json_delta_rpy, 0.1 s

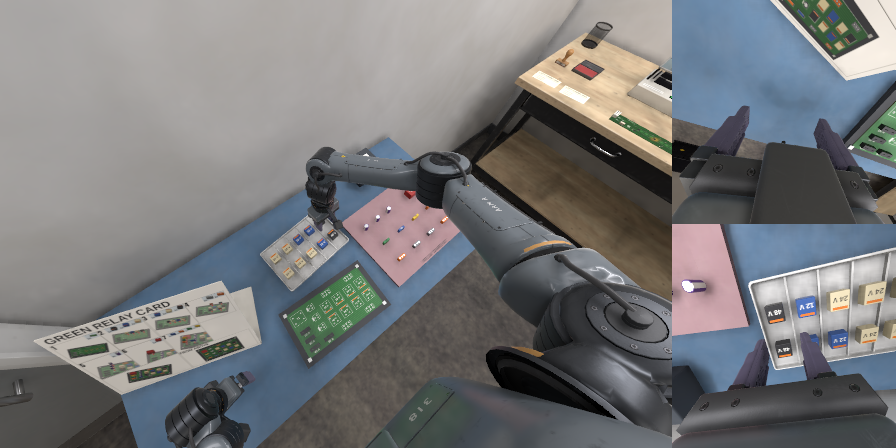R 537 -243 955, -1 0 -100, -8 100 0, 45. L 276 250 960, 0 0 -100, 17 -99 0, 94. Base. Camera 209 -38 1738, 34 -27 -90, -61 -79 0

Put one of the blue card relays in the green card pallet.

{"right": {"position": {"x": 11.6, "y": 12.8, "z": -9.1}}}
